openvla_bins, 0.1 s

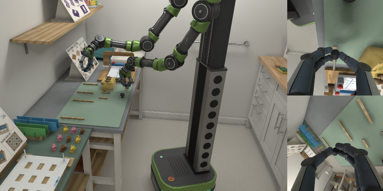R -412 -185 1882, -24 97 -4, 57 17 81, 8, tips 0 -13 145, 12 9 145, -12 14 147. L -136 -83 2088, 2 73 69, -100 -4 8, 14, tips 0 16 145, 12 -15 147, -12 -15 146. Base. Camera 949, 3 -89 -46

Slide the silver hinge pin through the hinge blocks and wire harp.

128 128 128 128 128 128 0 128 126 129 128 128 128 128 129 129 123 132 111 128 123 127 0 128 128 128 128 128 128 128 128 128 128 128 128
